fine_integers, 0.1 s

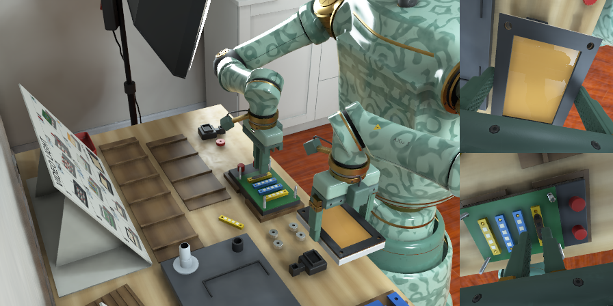R 373 -105 70, 1 0 -100, 3 -100 0, 16. L 378 218 149, 0 1 -100, -100 -3 0, 99. Base. Camera 869 811 825, -34 -75 -57, -91 42 -1
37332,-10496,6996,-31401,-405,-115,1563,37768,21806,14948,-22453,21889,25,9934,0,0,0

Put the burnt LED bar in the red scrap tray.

37270,-11079,5350,-31425,-403,-136,1563,37770,21829,14988,-22449,21887,29,8659,1,5,1
